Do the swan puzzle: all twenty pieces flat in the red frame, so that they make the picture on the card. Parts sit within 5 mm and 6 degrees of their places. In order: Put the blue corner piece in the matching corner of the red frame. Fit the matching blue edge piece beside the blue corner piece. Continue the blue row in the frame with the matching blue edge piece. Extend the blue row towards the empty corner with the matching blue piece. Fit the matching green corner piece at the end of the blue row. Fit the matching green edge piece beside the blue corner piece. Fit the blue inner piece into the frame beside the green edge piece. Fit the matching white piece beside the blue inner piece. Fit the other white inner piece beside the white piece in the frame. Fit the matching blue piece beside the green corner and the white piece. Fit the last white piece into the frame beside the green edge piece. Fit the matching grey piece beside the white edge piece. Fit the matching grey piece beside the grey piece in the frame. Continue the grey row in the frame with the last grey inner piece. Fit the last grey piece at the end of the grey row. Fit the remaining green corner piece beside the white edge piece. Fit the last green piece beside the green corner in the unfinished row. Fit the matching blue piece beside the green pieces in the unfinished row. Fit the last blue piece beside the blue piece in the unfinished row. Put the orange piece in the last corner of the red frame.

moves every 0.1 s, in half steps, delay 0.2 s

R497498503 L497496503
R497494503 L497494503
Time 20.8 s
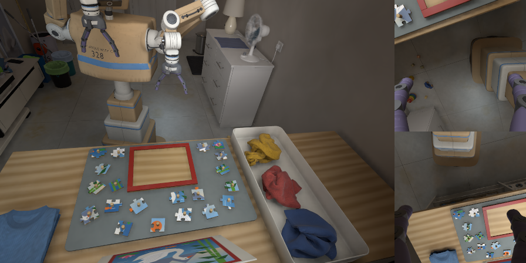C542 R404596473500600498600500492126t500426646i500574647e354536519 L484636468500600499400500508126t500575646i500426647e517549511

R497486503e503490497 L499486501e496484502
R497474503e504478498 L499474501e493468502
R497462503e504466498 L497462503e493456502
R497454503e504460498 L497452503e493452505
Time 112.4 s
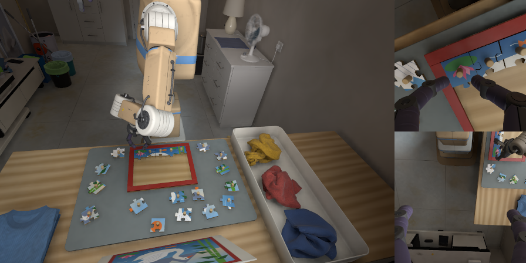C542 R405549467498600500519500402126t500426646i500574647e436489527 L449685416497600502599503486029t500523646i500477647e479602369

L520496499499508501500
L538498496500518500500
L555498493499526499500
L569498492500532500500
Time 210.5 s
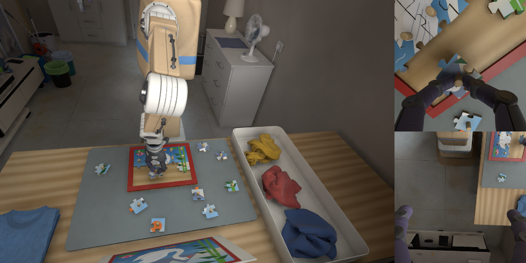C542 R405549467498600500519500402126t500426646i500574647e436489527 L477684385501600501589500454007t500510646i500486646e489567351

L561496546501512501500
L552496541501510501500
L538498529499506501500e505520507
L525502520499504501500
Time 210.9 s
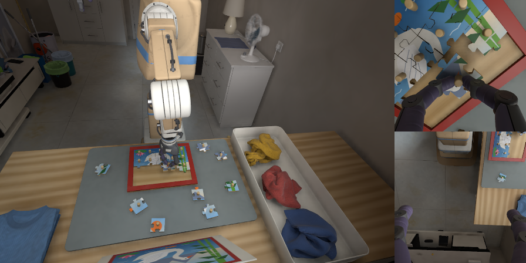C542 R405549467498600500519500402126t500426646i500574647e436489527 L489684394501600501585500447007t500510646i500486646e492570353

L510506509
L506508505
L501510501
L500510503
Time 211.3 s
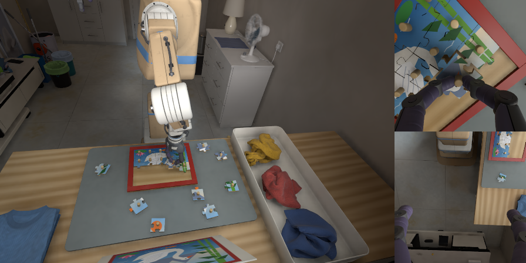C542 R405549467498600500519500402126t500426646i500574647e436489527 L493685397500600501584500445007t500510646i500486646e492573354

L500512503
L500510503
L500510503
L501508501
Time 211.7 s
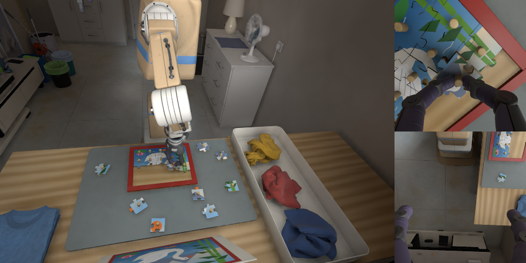C542 R405549467498600500519500402126t500426646i500574647e436489527 L492688397500600501584500445007t500510646i500486646e492576354

L503506503
hold
L503500503
L501498501
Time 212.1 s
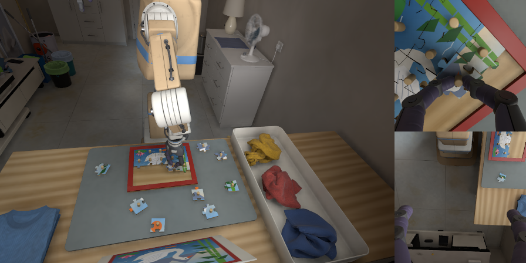C542 R405549467498600500519500402126t500426646i500574647e436489527 L492690397500600501584501445007t500510646i500486646e492577355

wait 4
L500500500
hold
hold
hold
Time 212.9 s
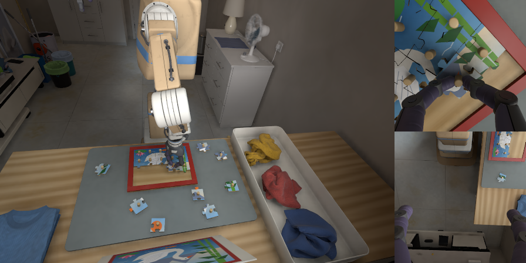C542 R405549467498600500519500402126t500426646i500574647e436489527 L492691396500600501584500445007t500510646i500486646e492578355

hold
L501498501
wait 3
L500498503
hold
L500500503
L503502503
L503504503
L503502503
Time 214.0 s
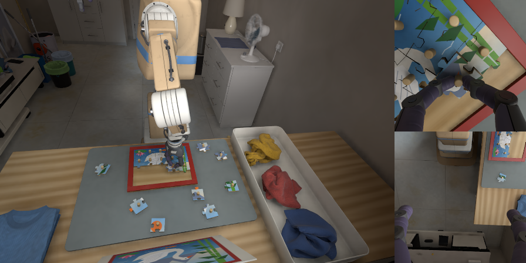C542 R405549467498600500519500402126t500426646i500574647e436489527 L492691396500600501584500445007t500510646i500486646e492578355

L500500503
hold
hold
hold
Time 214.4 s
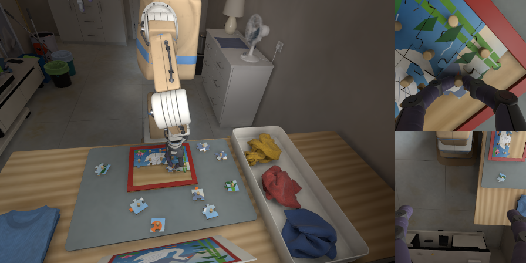C542 R405549467498600500519500402126t500426646i500574647e436489527 L492692396500600501584500445007t500510646i500486646e492579355

L501500501500502500500
L501502501
L501502501
hold
L500500503
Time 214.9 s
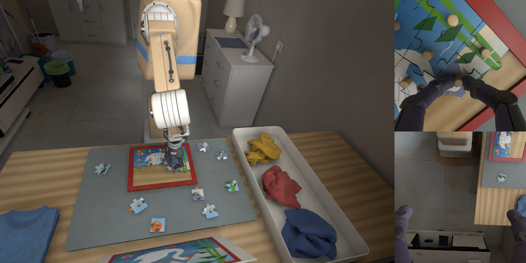C542 R405549467498600500519500402126t500426646i500574647e436489527 L492693396500600501583500444007t500510646i500486646e492579355

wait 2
Lt500494497i500510496
Lt500498499i500504499
Lt500501500i500499500
Lt500503500i500497500
Lt500505500i500495500
Lt500514500i500489500
Lt500515500i500493500
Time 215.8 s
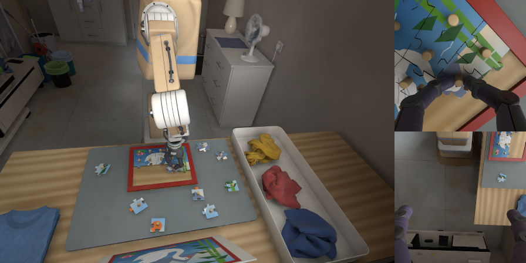C542 R405549467498600500519500402126t500426646i500574647e436489527 L492693396500600501583500444011t500512646i500484647e492579356

Lt500513500i500497500
Lt500508499
L503496503t500502500
L503492503t500494499i500506498
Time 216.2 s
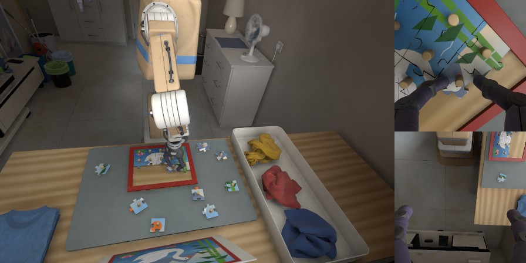C542 R405549467498600500519500402126t500426646i500574647e436489527 L492693396500600501583500444033t500527646i500477647e492579356

L501484501t500489499i500511497
L501476501t500489498i500512496
L501472501t500501501i500498501
L501470501t500504502i500491503
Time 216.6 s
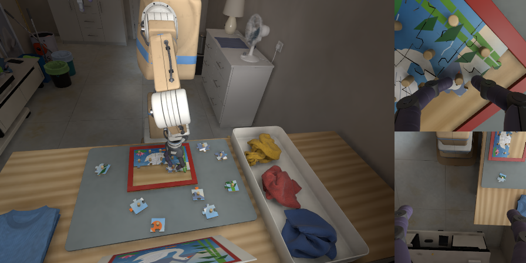C542 R405549467498600500519500402126t500426646i500574647e436489527 L492690396500600501583500444016t500519644i500486644e492577355

L502474504
L503480503i500495501
L501488501
hold
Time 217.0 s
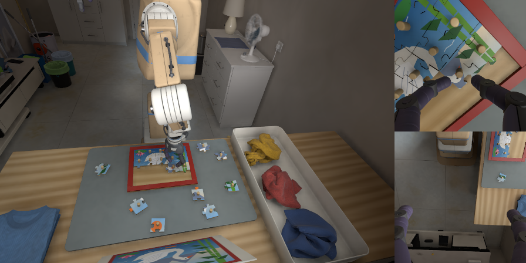C542 R405549467498600500519500402126t500426646i500574647e436489527 L492686396500600501583500444028t500523646i500478647e492574354

hold
hold
L509496505500504500500
L516496509500510500500
L528498514500518500500
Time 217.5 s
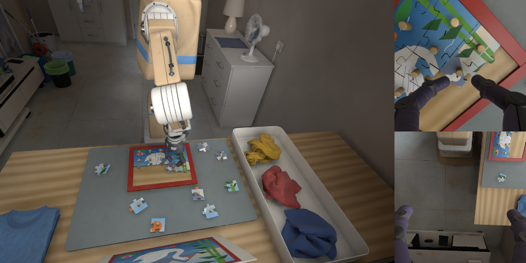C542 R405549467498600500519500402126t500426646i500574647e436489527 L493685396500600501582500443029t500523646i500478646e493573354

L539498519499524499500
L548498521499532501500
L557498524499538501500
L558498525500538500500
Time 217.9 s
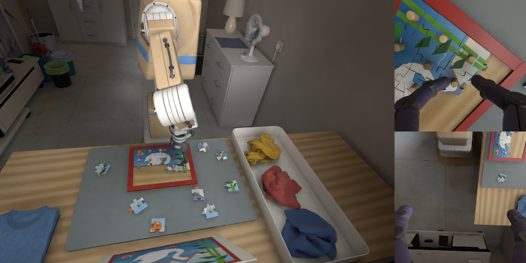C542 R405549467498600500519500402126t500426646i500574647e436489527 L500685399501600501572500430029t500523646i500478646e495576355

L558498525500538500500
L560498526499540501500
L557498527499538501500
L555496525500538500500
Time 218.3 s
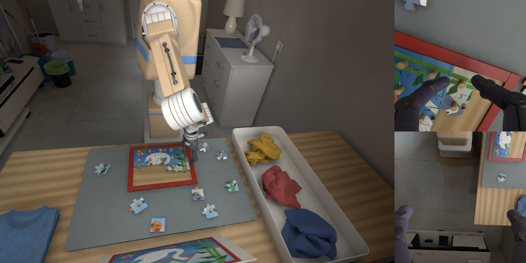C542 R405549467498600500519500402126t500426646i500574647e436489527 L512685404501600501549500413029t500523646i500478646e501582359

L558496525500538500500
L560498526499538501500
L558498525497538500500
L557498527499538499500
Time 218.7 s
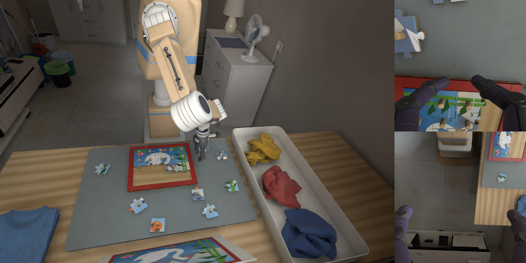C542 R405549467498600500519500402126t500426646i500574647e436489527 L523685409501600501527501404029t500523646i500478646e505585363

L557498527500540500500e523524531
L557498527500540500500
L552498525500538500500
L557496527499538499500e537508533
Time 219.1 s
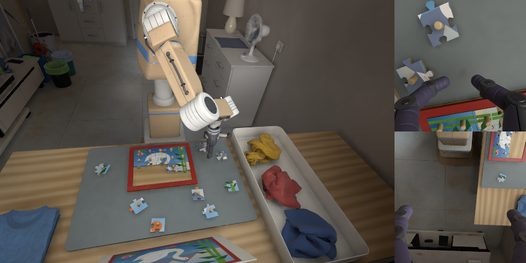C542 R405549467498600500519500402126t500426646i500574647e436489527 L536685414501600500495501400029t500523646i500478646e512592371

L557496524497538500500
L552496523500534500500
L544498520500530500500e530498527
L532502515499522499500
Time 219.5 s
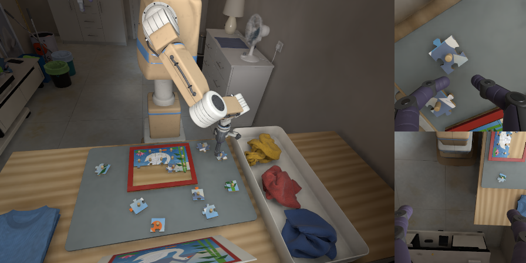C542 R405549467498600500519500402126t500426646i500574647e436489527 L548685418500600500468500405029t500523646i500478646e520593378

L519504509499512499500
L509512505
L501516501
L499520501500500500500
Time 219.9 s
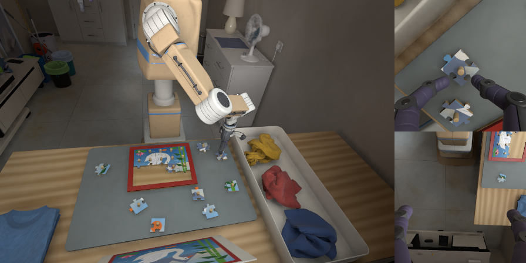C542 R405549467498600500519500402126t500426646i500574647e436489527 L553687420501600500458500409029t500523646i500478646e523594382

L500520503
L499520501
L499518501
L499514501
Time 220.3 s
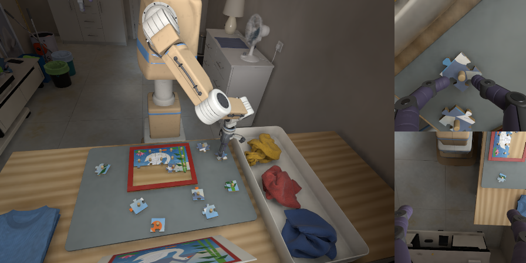C542 R405549467498600500519500402126t500426646i500574647e436489527 L553691420500600500458500409029t500523646i500478646e523595384

L500508503
L501504501
hold
hold
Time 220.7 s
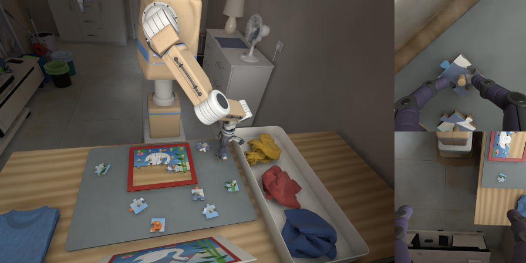C542 R405549467498600500519500402126t500426646i500574647e436489527 L553694420500600500458500409029t500523646i500478646e522596385

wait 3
L499496501
hold
L499498501
L499498501
hold
hold
L499500501
L499502501t500494499i500505500
hold
